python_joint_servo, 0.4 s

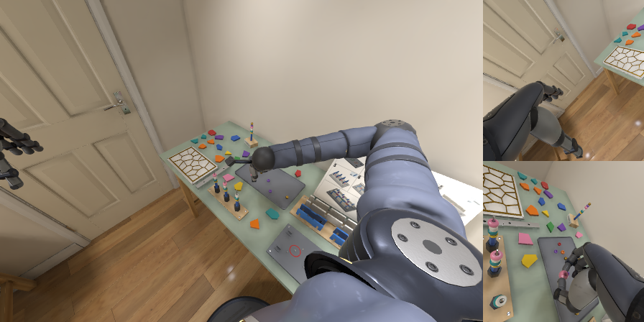R joints 84 67 -104 125 39 -78 99, 480 -315 155, 0 0 -100, 86 -50 0, 5, tips 18 32 107, 18 60 108, 6 45 65, -10 42 57, -22 41 52. L joints 77 36 -35 106 55 -115 42, 549 216 439, 0 0 -100, -100 0 0, 96, tips 15 12 123, 21 -106 124, 4 -106 125, -13 -107 122, -28 -104 102. Torso joints 752. Base. Head -31 43. Camera 121 -43 668, 62 -37 -69, -51 -86 0
right.servo_j([1.468, 1.177, -1.818, 2.179, 0.673, -1.365, 1.723])
right.gripper.move(0.005)
right.move_thumb(0.018, 0.032, 0.107)
right.move_index(0.018, 0.060, 0.108)
right.move_middle(0.006, 0.045, 0.065)
right.move_ring(-0.010, 0.042, 0.057)
right.move_little(-0.022, 0.041, 0.052)
left.servo_j([1.335, 0.637, -0.614, 1.855, 0.956, -2.005, 0.739])
left.gripper.move(0.096)
left.move_thumb(0.015, 0.012, 0.123)
left.move_index(0.021, -0.106, 0.124)
left.move_middle(0.004, -0.106, 0.125)
left.move_ring(-0.013, -0.107, 0.122)
left.move_little(-0.028, -0.104, 0.102)
torso.move(0.752)
base.move(0.000, 0.000, 0.000)
head.move(-0.538, 0.759)

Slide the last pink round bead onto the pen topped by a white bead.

right.servo_j([1.473, 0.940, -1.761, 2.272, 0.762, -1.662, 1.987])
right.gripper.move(0.000)
right.move_thumb(0.019, 0.034, 0.105)
right.move_index(0.019, 0.055, 0.106)
right.move_middle(0.006, 0.044, 0.066)
right.move_ring(-0.010, 0.041, 0.058)
right.move_little(-0.021, 0.040, 0.053)
left.servo_j([1.340, 0.634, -0.614, 1.853, 0.957, -2.008, 0.739])
torso.move(0.750)
head.move(-0.535, 0.760)
